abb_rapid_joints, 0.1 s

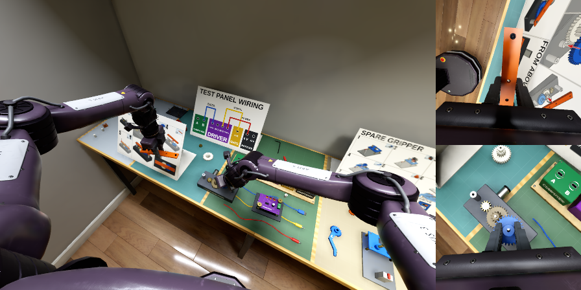R joints 67 12 -102 77 -42 -31 -70, 529 69 102, 39 24 -89, 54 -84 1, 21. L joints 88 47 -108 66 -71 6 20, 560 375 183, 0 0 -100, 100 0 0, 25. Torso joints 874. Base. Camera 135 19 783, 65 14 -75, 20 -98 0
T_ROB_R: MoveAbsJ [67.4,12.0,-101.7,77.4,-42.0,-30.5,-69.9], vmax, fine, tool0;
T_ROB_R: g_MoveTo 20.9;
T_ROB_L: MoveAbsJ [87.7,47.0,-108.4,66.3,-70.6,6.5,20.3], vmax, fine, tool0;
T_ROB_L: g_MoveTo 25.2;
Set_torso [874.3];
Set_base [0.0,0.0,0.0];

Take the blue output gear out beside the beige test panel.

T_ROB_R: MoveAbsJ [68.3,15.6,-100.6,79.2,-43.4,-30.5,-68.4], vmax, fine, tool0;
T_ROB_R: g_MoveTo 0.0;
T_ROB_L: MoveAbsJ [87.8,46.9,-108.4,66.2,-70.7,6.5,20.4], vmax, fine, tool0;
T_ROB_L: g_MoveTo 0.2;
Set_base [0.0,0.1,0.0];
